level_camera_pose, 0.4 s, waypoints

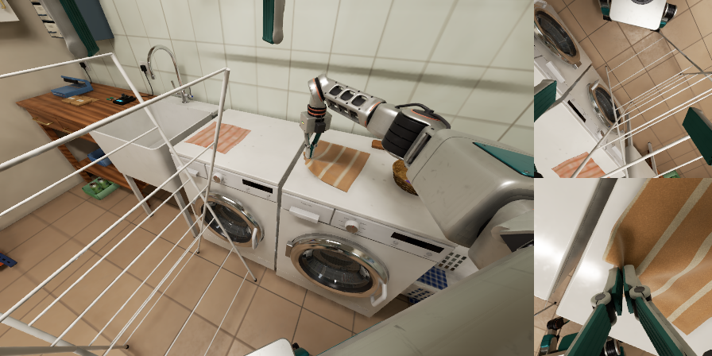R 178 492 695, 0 100 1, 96 0 27, 3. L -68 35 211, 0 100 0, -94 0 -35, 144. Camera 574, 0 67 74, 100 0 0
R545623424500600501596500527003 L483509303500600500406500465144

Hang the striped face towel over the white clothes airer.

R537586414488599504599511510001
